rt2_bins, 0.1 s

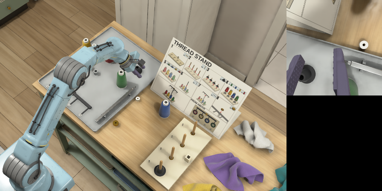R 719 -7 123, 26 -58 -77, -91 -42 0, 46. Base. Camera -21 -639 1464, 42 34 -84, 66 -75 2

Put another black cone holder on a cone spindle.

0 139 142 122 129 128 133 91 128 128 128
